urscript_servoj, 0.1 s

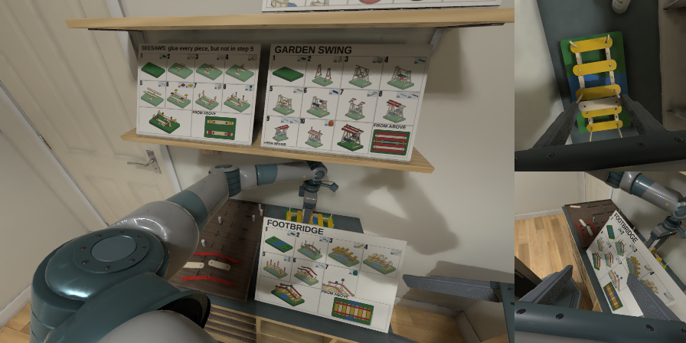R joints 53 44 -41 143 -87 78 -3, 393 -61 344, -1 71 -71, 100 1 0, 113. L joints 62 35 -68 77 -113 89 -23, 690 274 78, 0 -1 -100, -87 -49 0, 89. Torso joints 822. Base. Head 42 36. Camera 121 58 742, 60 54 -59, 67 -74 0
servoj([0.9295, 0.7733, -0.7069, 2.4875, -1.5191, 1.3635, -0.0509]) # right
rq_move(31) # right
servoj([1.0819, 0.6090, -1.1883, 1.3483, -1.9705, 1.5546, -0.3992]) # left
rq_move(78) # left
set_torso([0.822])
set_base([0.000, 0.000, 0.0000])
set_head([0.7320, 0.6290])

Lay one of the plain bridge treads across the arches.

servoj([1.0797, 0.6058, -1.1896, 1.3428, -1.9728, 1.5503, -0.4014]) # left
rq_move(87) # left
set_base([0.000, 0.000, -0.0004])
